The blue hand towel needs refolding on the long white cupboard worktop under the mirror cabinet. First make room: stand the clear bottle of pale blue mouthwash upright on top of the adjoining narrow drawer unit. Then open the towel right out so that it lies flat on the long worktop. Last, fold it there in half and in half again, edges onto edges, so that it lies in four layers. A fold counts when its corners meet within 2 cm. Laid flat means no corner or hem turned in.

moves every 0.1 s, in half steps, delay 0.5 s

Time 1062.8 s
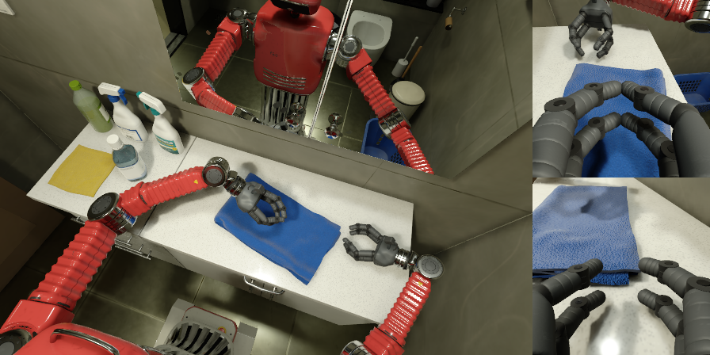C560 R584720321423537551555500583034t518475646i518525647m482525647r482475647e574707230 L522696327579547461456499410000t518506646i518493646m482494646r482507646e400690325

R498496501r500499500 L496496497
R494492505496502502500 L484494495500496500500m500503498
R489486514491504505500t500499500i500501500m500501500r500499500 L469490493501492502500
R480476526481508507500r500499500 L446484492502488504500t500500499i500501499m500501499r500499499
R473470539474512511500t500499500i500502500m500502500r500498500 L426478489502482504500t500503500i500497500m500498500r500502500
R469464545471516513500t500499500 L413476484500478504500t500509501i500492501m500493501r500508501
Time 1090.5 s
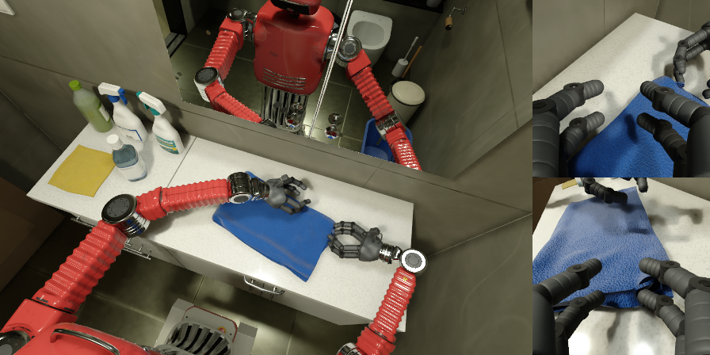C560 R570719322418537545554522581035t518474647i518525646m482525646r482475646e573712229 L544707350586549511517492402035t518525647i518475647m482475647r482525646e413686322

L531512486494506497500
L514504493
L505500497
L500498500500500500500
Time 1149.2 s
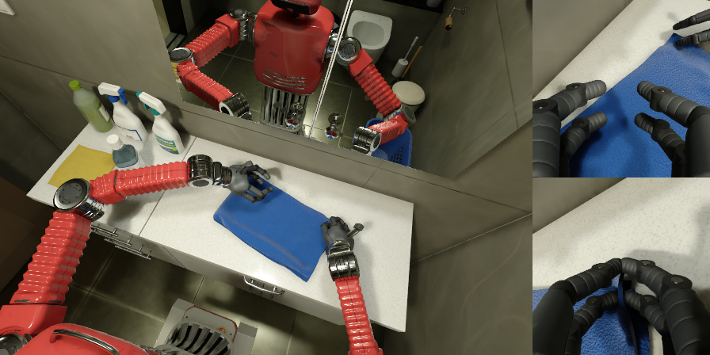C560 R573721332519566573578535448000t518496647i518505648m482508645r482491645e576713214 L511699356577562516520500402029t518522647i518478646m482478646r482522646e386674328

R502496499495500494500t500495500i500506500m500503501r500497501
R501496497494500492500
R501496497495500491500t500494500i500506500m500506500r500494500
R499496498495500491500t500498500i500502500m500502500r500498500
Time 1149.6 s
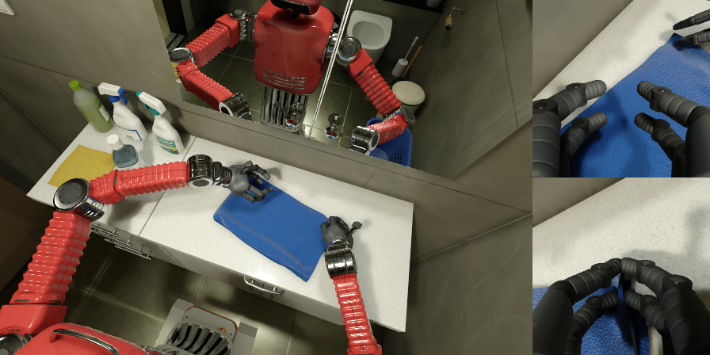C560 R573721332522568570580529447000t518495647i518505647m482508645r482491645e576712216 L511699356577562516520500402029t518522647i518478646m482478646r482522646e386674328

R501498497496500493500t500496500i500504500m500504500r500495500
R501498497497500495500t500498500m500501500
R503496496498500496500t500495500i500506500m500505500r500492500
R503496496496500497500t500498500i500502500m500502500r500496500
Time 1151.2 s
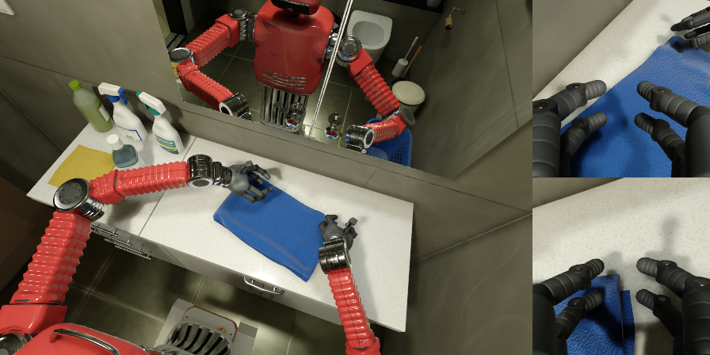C560 R575721331532570563583512445031t518476646i518523647m482523647r482472646e576710220 L511699356577562516520500402029t518522647i518478646m482478646r482522646e386674328

Rr500502500
Ri500501500m500501500
R501496497502500504500
R501494497506500508500t500499501i500502500m500502500
R503494496509500513500
R504492495510500515500t500501500i500499500m500499500
R506496495510500515500t500501500i500499500m500499500
R506500495510500515500t500502500i500498500m500498500r500502500
R506502495508500512500t500501500
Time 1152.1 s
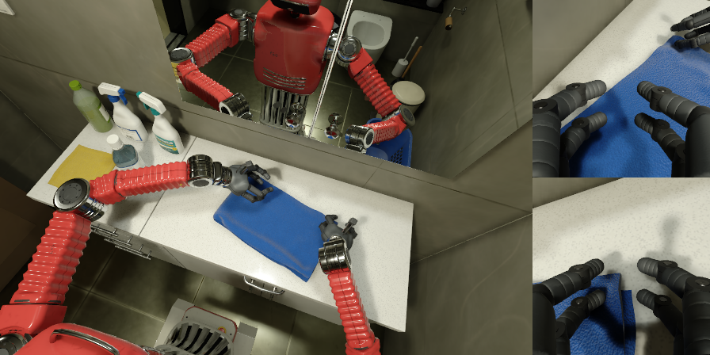C560 R575721331531570564583513445032t518476646i518524647m482524647r482475647e576710220 L511699356577562516520500402029t518522647i518478646m482478646r482522646e386674328

R504502495506500508500t500502500i500498500m500498500
R501504497
R499504498
hold
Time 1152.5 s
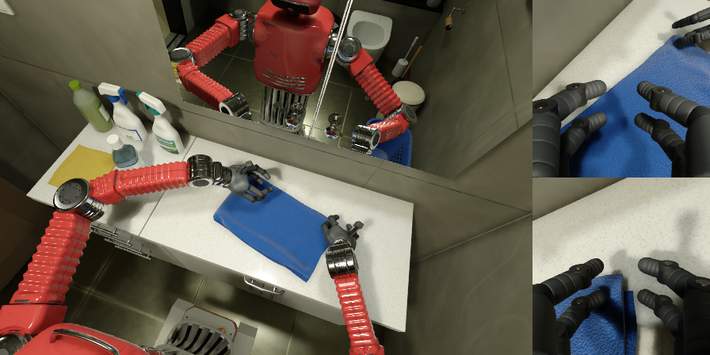C560 R576720330524569569581525446032t518476647i518524647m482524647r482476647e577710215 L511699356577562516520500402029t518522647i518478646m482478646r482522646e386674328

hold
hold
hold
Rr500501500
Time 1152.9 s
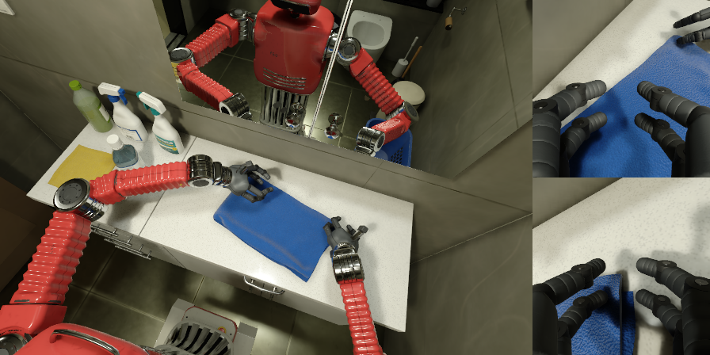C560 R577722330520567572579532448028t518478647i518522647m482522647r482477647e577711212 L511699356577562516520500402029t518522647i518478646m482478646r482522646e386674328

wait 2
R497498499501500502500i500499500m500499500r500502499
R497498499502500504500t500502500i500498500m500498500r500503500
R497498499503500505500t500504499i500496499m500495499r500505499
R499498498505500506500t500508498i500490497m500490497r500510497
R497496499t500502500i500498500m500498500r500502500
R497496499500500500500t500503499i500496499m500496499r500505499
R496494502498500496500t500499501i500502502m500502502r500498502
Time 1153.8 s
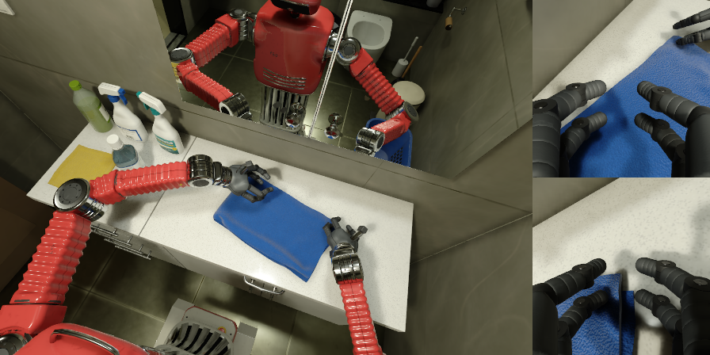C560 R577722330520567572579533448027t518478647i518522647m482522647r482478647e577711212 L511699356577562516520500402029t518522647i518478646m482478646r482522646e386674328

R496494502496500493500t500502500i500498500m500498500r500502500
R496494502496500493500t500506498i500492497m500492497r500508497
R496494500495500494500t500501500i500499500m500499500r500501500
R496496500494500492500t500501499i500497499m500497499r500503499
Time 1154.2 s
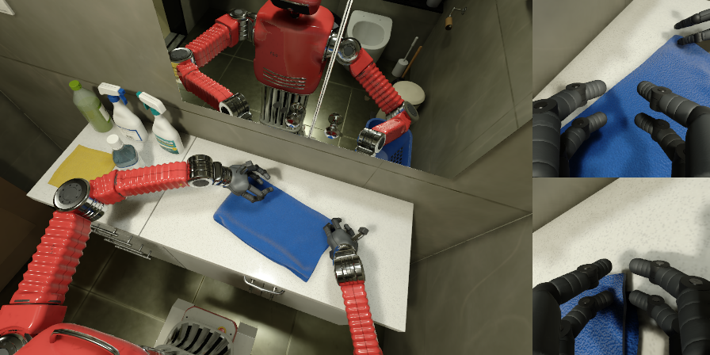C560 R576722330517566574577537449015t518484646i518515645m482515645r482484645e577711210 L511699356577562516520500402029t518522647i518478646m482478646r482522646e386674328

R497494499495500491500t500498502i500503502m500503502r500498502
R496494500495500491500t500500501i500500501m500499500r500501500
R496494502493500490500t500504499i500494498m500494498r500507498
R496494502493500490500t500501500i500500501m500500501r500501500
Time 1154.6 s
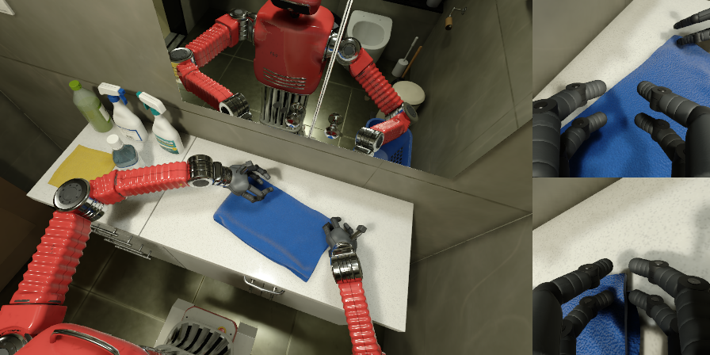C560 R576722331520567572579533448012t518486646i518514645m482514646r482486646e577711212 L511699356577562516520500402029t518522647i518478646m482478646r482522646e386674328

R496496500495500491500t500504499i500495499m500496499r500505499
R497494499496500493500t500498501i500503502m500503502r500497502
R497496499497500495500
Rr500496502
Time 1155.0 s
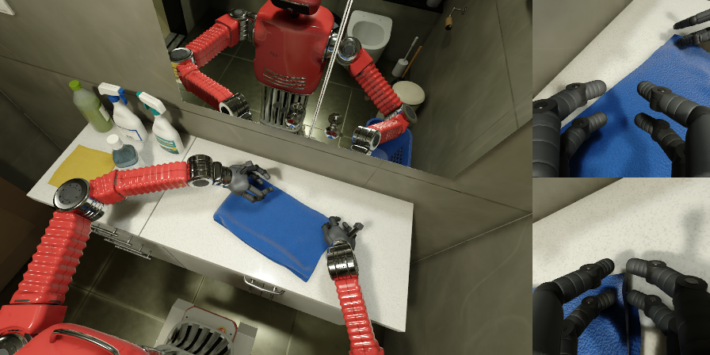C560 R575721331524568569580526447011t518486646i518513646m482513646r482486646e577711215 L511699356577562516520500402029t518522647i518478646m482478646r482522646e386674328

Rr500497501
hold
hold
Rr500499500
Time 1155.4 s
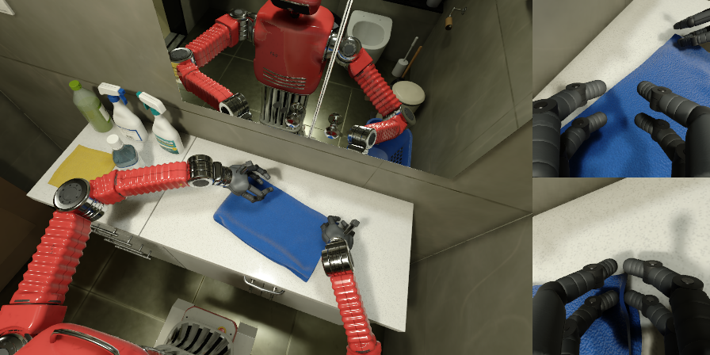C560 R575721331528569566582519446004t518489646i518510646m482510645r482490646e576711218 L511699356577562516520500402029t518522647i518478646m482478646r482522646e386674328

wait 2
Rt500501500r500501500
hold
Rt500503500i500496500m500496500r500504500
R497496499t500505500i500495500m500495500r500506500
Ri500495500m500494500r500506500
R498496501t500505500i500494499m500494499r500506499
R498496501t500505500i500494500m500494500r500507499
Rt500505500m500493499r500508499
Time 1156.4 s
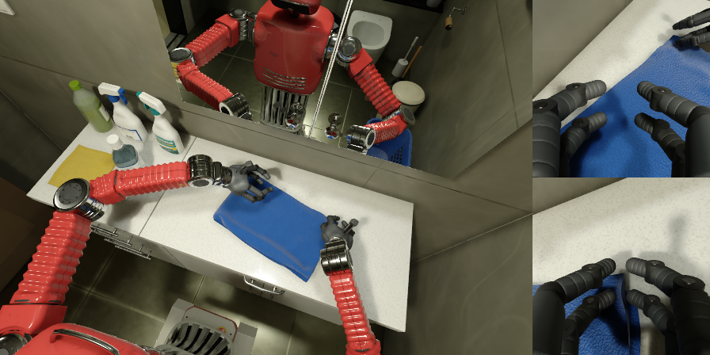C560 R574721331529569566582517446009t518488646i518512647m482513647r482487647e576711219 L511699356577562516520500402029t518522647i518478646m482478646r482522646e386674328

R496496500t500506500i500494500m500493499
Rt500504498i500493497m500493497r500508496
Rt500513493i500480490m500480490r500521489
Rt500522487i500468480m500467480r500533480
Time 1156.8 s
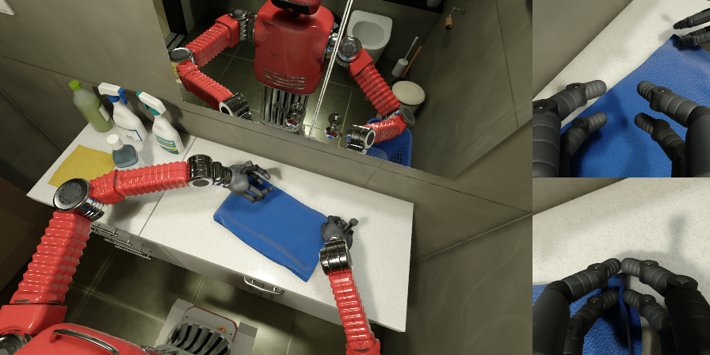C560 R574721332529569566582517446000t518493647i518507647m482508647r482491648e576711219 L511699356577562516520500402029t518522647i518478646m482478646r482522646e386674328

Rt500528483i500461472m500459472r500542472
Ri500461472
hold
hold
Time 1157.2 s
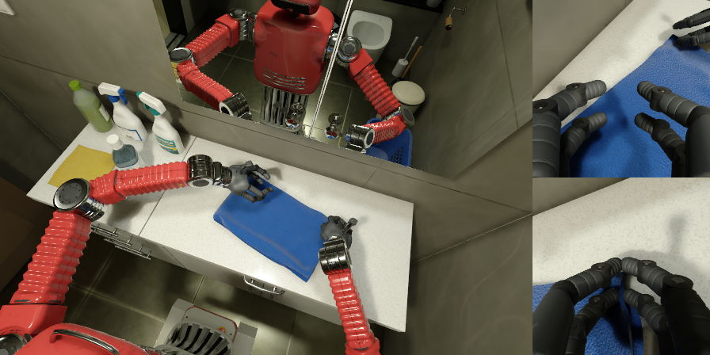C560 R574720332529569566582517446000t518495648i518507649m482508649r482491649e576711220 L511699356577562516520500402029t518522647i518478646m482478646r482522646e386674328

R499498498500500500500
hold
R499496498
R499492498
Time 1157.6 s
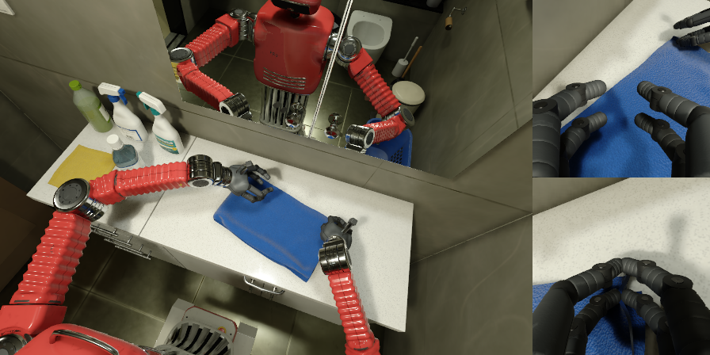C560 R574720332529569566582517446000t518496647i518506648m482506648r482493648e576711220 L511699356577562516520500402029t518522647i518478646m482478646r482522646e386674328

R499488498
R498486501
R496484502
R494486501
R491486500
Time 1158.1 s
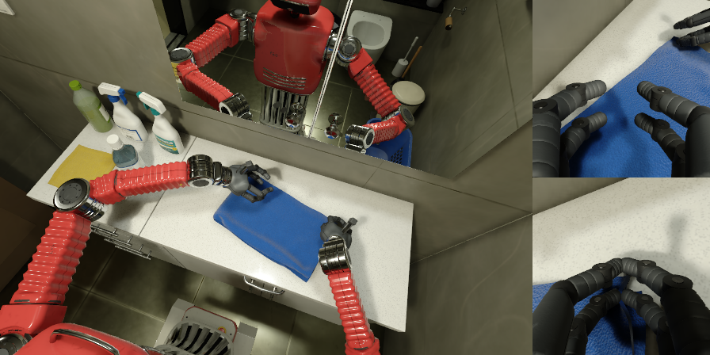C560 R574720332529570566582517446000t518496647i518506648m482506648r482493648e576711220 L511699356577562516520500402029t518522647i518478646m482478646r482522646e386674328

R489488501
R489488501
R491490500
R494492501
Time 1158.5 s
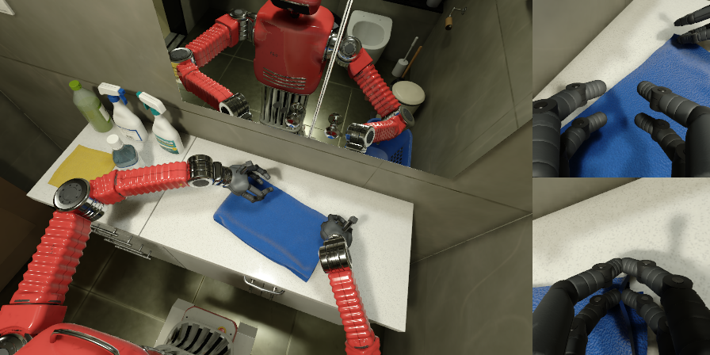C560 R573718332529570566582517446000t518496647i518506648m482506648r482493648e576710221 L511699356577562516520500402029t518522647i518478646m482478646r482522646e386674328

hold
hold
hold
hold
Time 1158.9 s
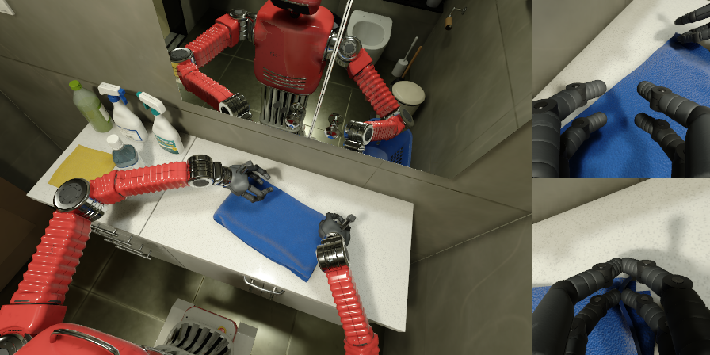C560 R571716333529569566582517446000t518496647i518506648m482506648r482493648e576710223 L511699356577562516520500402029t518522647i518478646m482478646r482522646e386674328

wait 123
R499498494
R498500488
R500502482
R500502482
R501504484
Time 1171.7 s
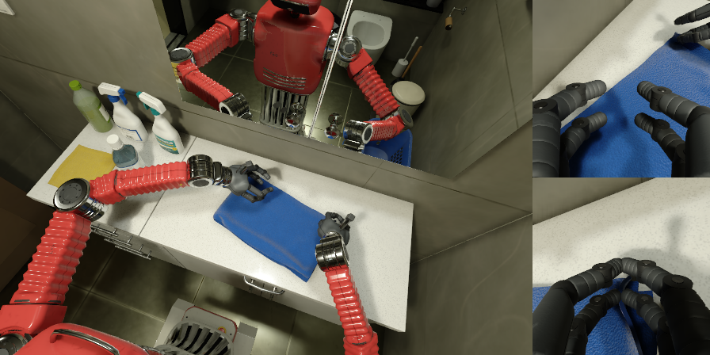C560 R571716333529570566582517446000t518496647i518506648m482506648r482493648e575710223 L511699356577562516520500402029t518522647i518478646m482478646r482522646e386674328

R501506488
R503508492
R503510494
R502508495
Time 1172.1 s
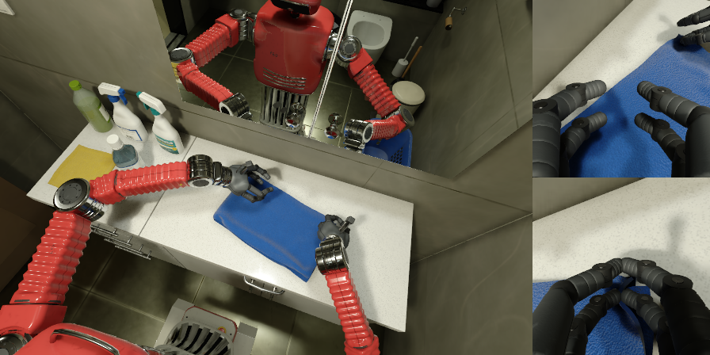C560 R571717331529569566582517446000t518496647i518506648m482506648r482493648e576710221 L511699356577562516520500402029t518522647i518478646m482478646r482522646e386674328

R502508495
hold
R501502497499500498500
R499498498495500496500
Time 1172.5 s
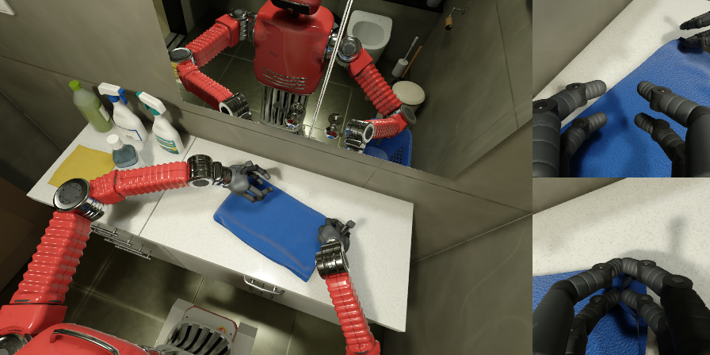C560 R571718329529570566582517446000t518496647i518506648m482506648r482493648e577710218 L511699356577562516520500402029t518522647i518478646m482478646r482522646e386674328

R499496498494500492500i500461473m500462473r500539473
R501496497493500490500t500519489i500470481m500470481r500530481
R501498497494500489500t500508495i500485492m500485492r500516492
R501496497494500488500t500496499i500501498m500501498r500500498
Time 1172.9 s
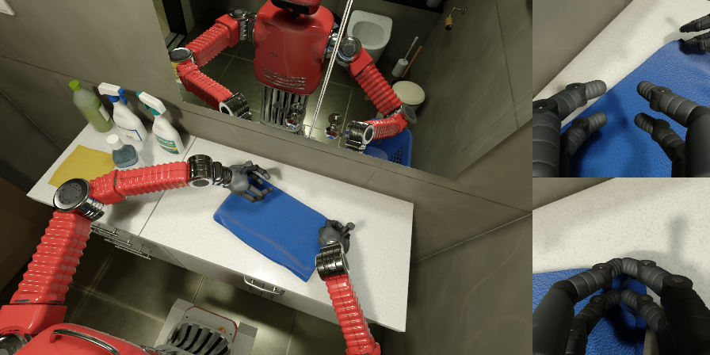C560 R571720328529569566582517446000t518496647i518506648m482506648r482493648e577710217 L511699356577562516520500402029t518522647i518478646m482478646r482522646e386674328

R501496497492500488500t500499500i500499499m500499499r500502499
R500496500493500490500t500497500i500503499m500502499r500499498
R502496499493500490500
R501496497492500488500t500495500i500505500m500505499r500497498
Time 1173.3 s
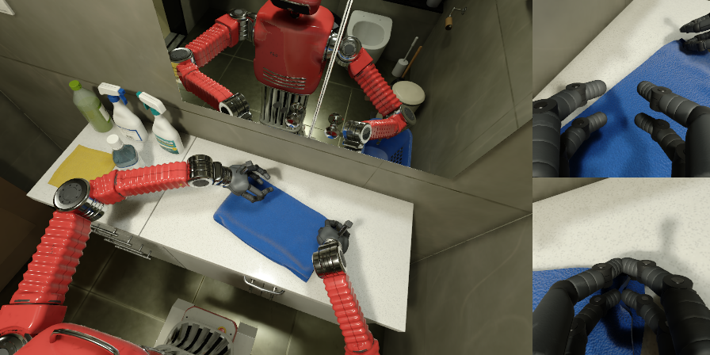C560 R572720328533571563583510445000t518496647i518506648m482506648r482493648e576710219 L511699356577562516520500402029t518522647i518478646m482478646r482522646e386674328

R501494497493500486500t500499500i500501500m500502499r500500499
R501494497494500488500t500496500i500504500m500504500r500497499
R499496498492500488500t500494500i500506500m500505500r500494499
R499496498t500492500i500508500m500507500r500491499
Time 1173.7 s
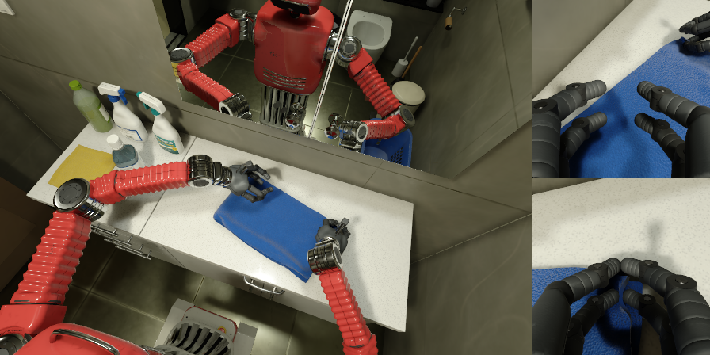C560 R572720328539571559583501445000t518492647i518508647m482508647r482491647e576709222 L511699356577562516520500402029t518522647i518478646m482478646r482522646e386674328

Rm500506500r500491500
hold
Rr500495501
hold
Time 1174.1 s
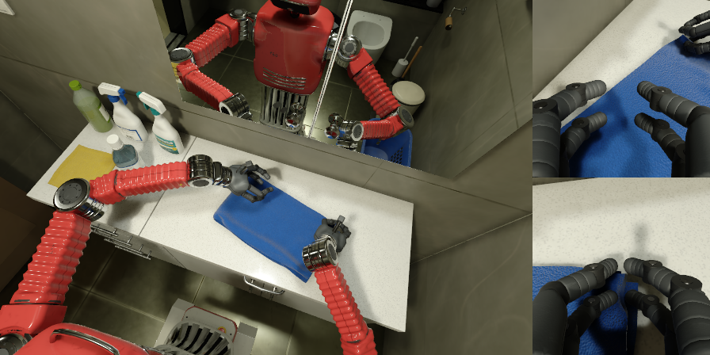C560 R572720328544570556583491445005t518490647i518510647m482511646r482488646e576708224 L511699356577562516520500402029t518522647i518478646m482478646r482522646e386674328

Rr500498501
Rr500499501
Rr500500501
Rr500501501
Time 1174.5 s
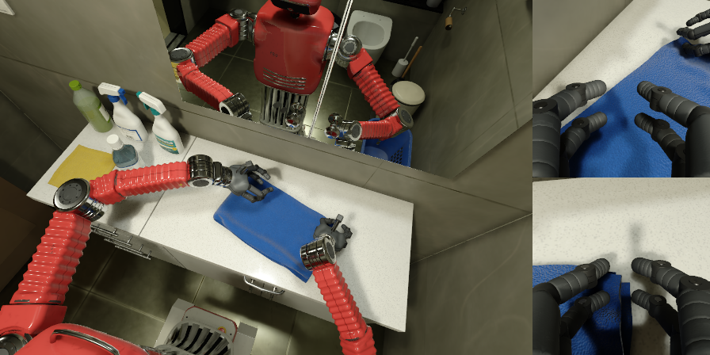C560 R572720328546570554583487445021t518482647i518518647m482518646r482479645e575708226 L511699356577562516520500402029t518522647i518478646m482478646r482522646e386674328

R499498498498494496500r500501501
R498496501497488495500m500499501r500500501
R496496502498480492500t500501500i500499500m500499500r500501500
R495496503498474492500r500502500
R496498502498472492500t500502499i500497499m500497499r500503499
R496498502498472492500t500505498i500492497m500492497r500508497
R496498502499470494500t500501500i500499500m500499500r500502500
R496496502500470496500t500502499i500497499m500497499r500503499
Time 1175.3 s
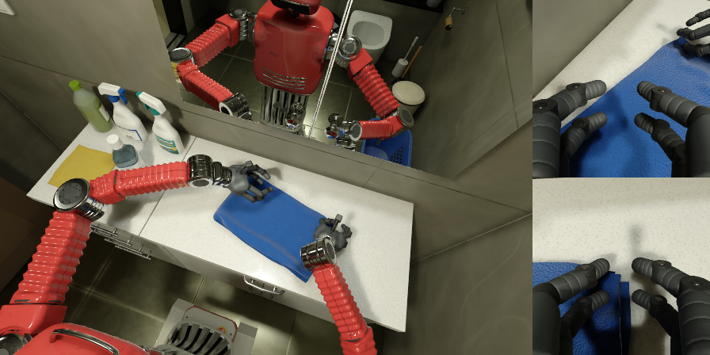C560 R572720328546570555584486448021t518482647i518518647m482519646r482479647e576708225 L511699356577562516520500402029t518522647i518478646m482478646r482522646e386674328

R498496501502470495500t500499501i500502502m500502502r500498502
R498496501502470495500i500499500m500500501r500500501
R498498501503470496500t500505499i500493498m500493498r500507498
R497498499504470498500t500501500i500500501m500499500r500501500
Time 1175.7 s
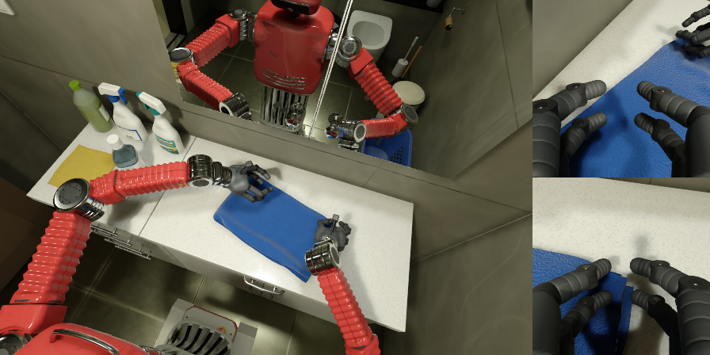C560 R571720329538568562592479467015t518484646i518515646m482515646r482483646e578706220 L511699356577562516520500402029t518522647i518478646m482478646r482522646e386674328

R497498499504470498500t500502499i500497499m500496499r500503499
R497498499504470498500t500499501i500503501m500503501r500497501
R497498499504470498500t500501500i500497499m500498500r500501500
R499496498506470499500t500499501i500502501m500502501r500498502
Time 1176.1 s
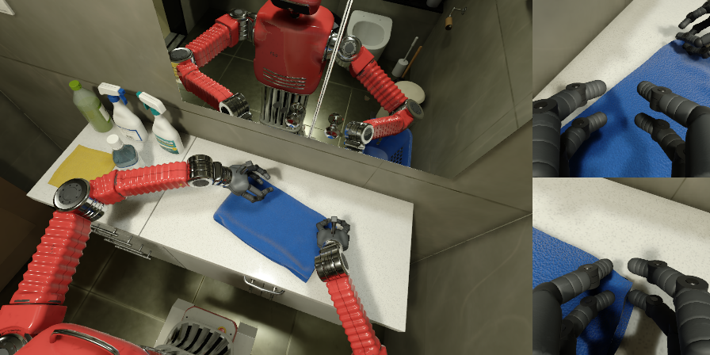C560 R570719330526567570596475487014t518485646i518514646m482515646r482485646e580703214 L511699356577562516520500402029t518522647i518478646m482478646r482522646e386674328

R499496498507470501500t500501500i500499500m500499500r500500501
R499498498505470502500t500504499i500494498m500494498r500505498
R499498498505470502500t500500501i500501501m500501501r500499501
R499498498505470502500t500500501m500502501r500498501
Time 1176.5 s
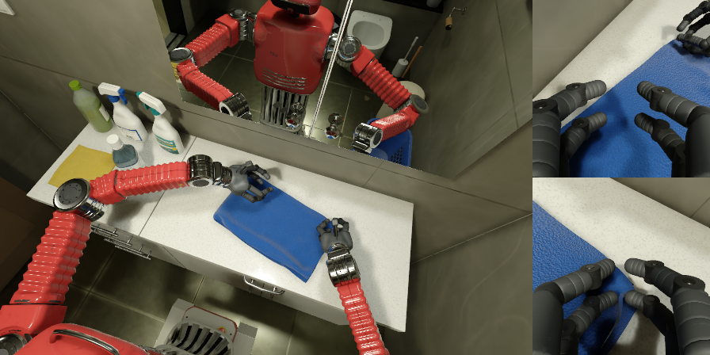C560 R569720330512565575596474508008t518487646i518511645m482511645r482489645e581701208 L511699356577562516520500402029t518522647i518478646m482478646r482522646e386674328

R499498498505470502500
R499498498505470502500m500503501r500498501
R500498500504470503500r500498501
R500498500505470504500m500501501
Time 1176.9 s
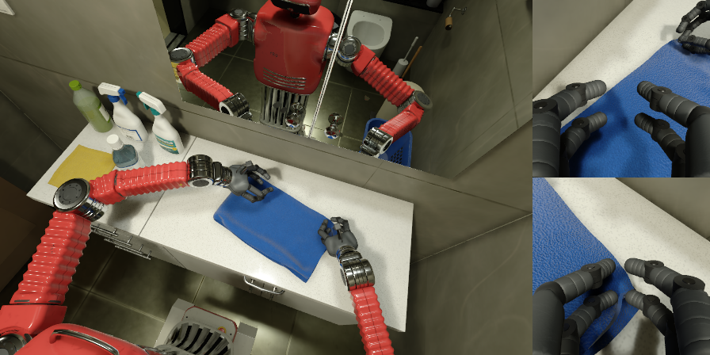C560 R569720330494562578592473528006t518488646i518510645m482510646r482489646e582699204 L511699356577561516520500402029t518522647i518478646m482478646r482522646e386674328

R499498498505470504500
R499498498505470504500m500499500
R500498500503470505500
R500498500504470507500i500499500m500498499r500499501
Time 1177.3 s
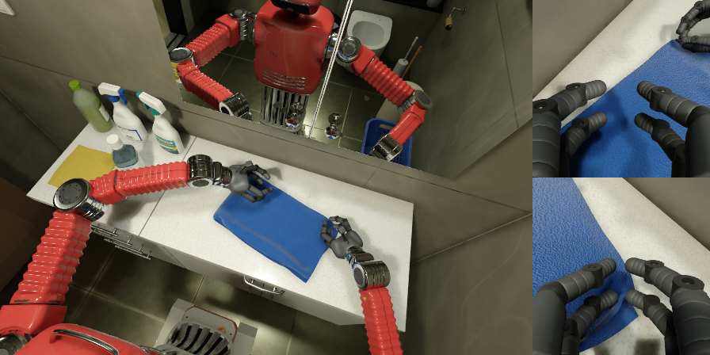C560 R568719330477559578584473546008t518488647i518512647m482512647r482489646e582699204 L511699356577562516520500402029t518522647i518478646m482478646r482522646e386674328

R502498499500472509500
R503498501498474510500
R501498502492478511500
R501500502487482514500
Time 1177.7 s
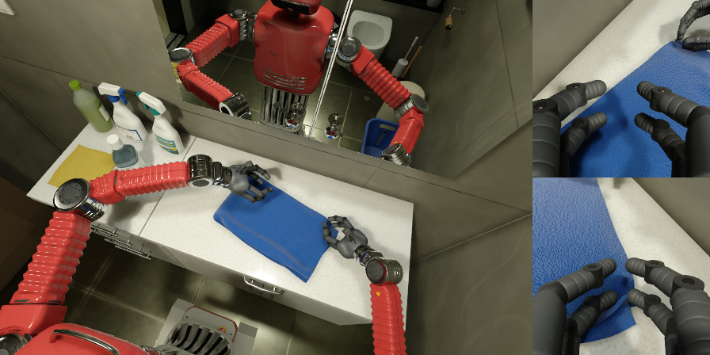C560 R568719330458555572573474563008t518488647i518512647m482513647r482488647e581702208 L511699356577562516520500402029t518522647i518478646m482478646r482522646e386674328

R501498502481490516500
R502498504475496517500i500501500r500498500
R502498504474500516500
R499498503476502515500t500499500i500502500m500501500r500497500
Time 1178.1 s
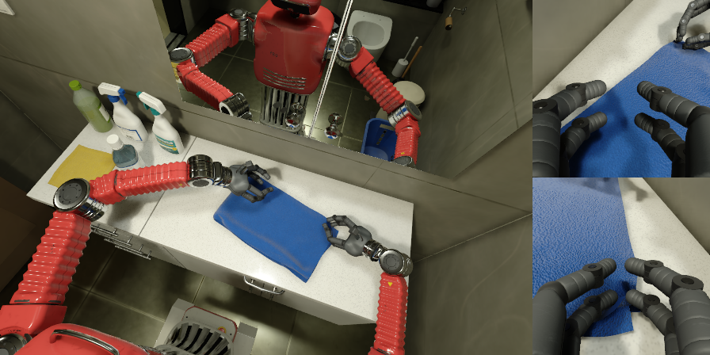C560 R568719330441551562560477577007t518488647i518511647m482512647r482488647e578705217 L511699356577562516520500402029t518522647i518478646m482478646r482522646e386674328

R499498498481500512500t500498500i500502500m500503500r500496500
R499496498484500508500t500499500i500501500r500497500
R499494498489500506500t500498500i500502500m500504500r500496500
R499496498491500505500i500502500m500504500
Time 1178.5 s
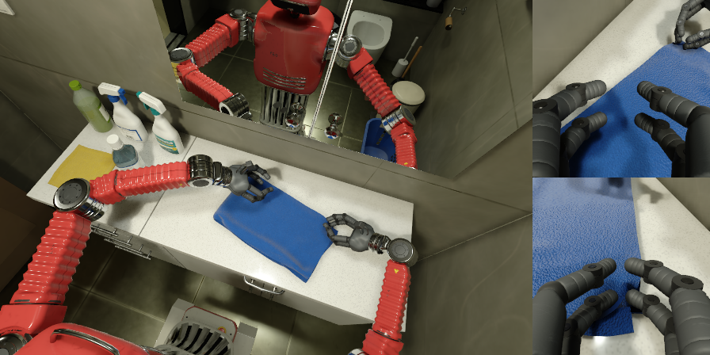C560 R568720331430551550555494583007t518488647i518511647m482512647r482488647e576704228 L511699356577562516520500402029t518522647i518478646m482478646r482522646e386674328

Rr500499500
Rr500501500
Rm500501501
hold
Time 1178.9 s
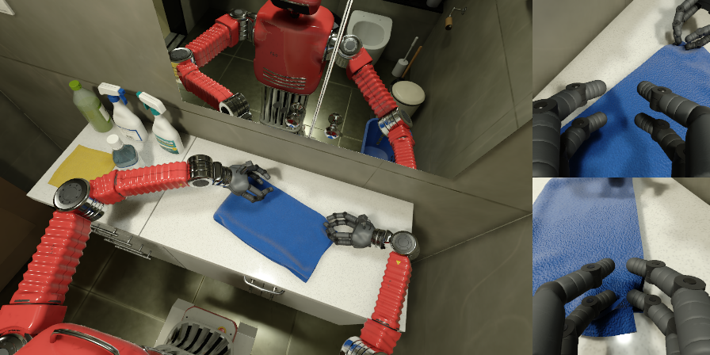C560 R568720331425551542555512583011t518487647i518513647m482513646r482486647e574702234 L511699356577562516520500402029t518522647i518478646m482478646r482522646e386674328

hold
Rt500498500i500501500m500501500r500499500
R498496496
R497496495504500498500t500496500i500504500m500504500r500497500
R496496493t500499500i500501500m500502500r500499500
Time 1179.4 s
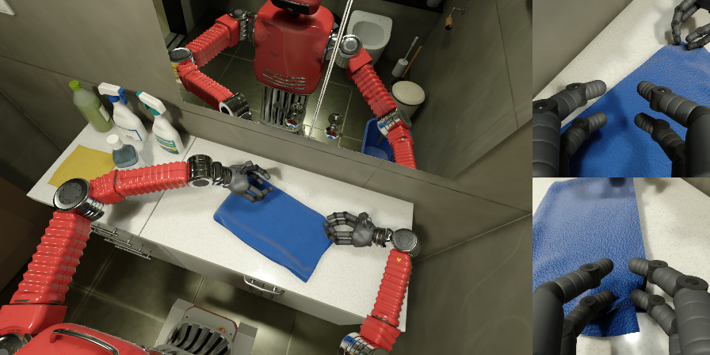C560 R568719331424551540554516582014t518485647i518515647m482517647r482485647e574702235 L511699356577562516520500402029t518522647i518478646m482478646r482522646e386674328

R496498493504500498500t500496500i500504500m500505500r500495500
R495498494504500498500t500499500i500501500m500503500r500498500
R495498494505500497500t500496500i500505500m500506500r500495500
R496496493t500499500i500502500m500503500r500498500
R496496493504500498500t500496500i500505500m500505500r500495500
R496498493t500499500i500501500m500502500r500498500
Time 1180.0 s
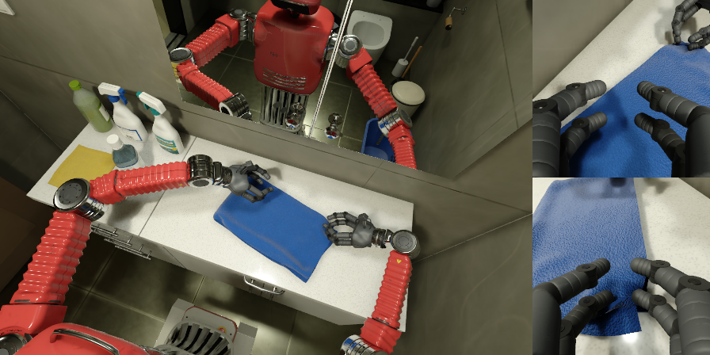C560 R567719330425551541555514583020t518482647i518517647m482519647r482483646e575702234 L511699356577562516520500402029t518522647i518478646m482478646r482522646e386674328

R496498493502500499500t500496500i500504500m500505500r500495500
R496496493502500499500t500499499i500501499m500502500r500498500
R495496494502500499500t500496500i500505500m500505500r500495500
R496498493502500499500t500499500i500502500m500502500r500499500
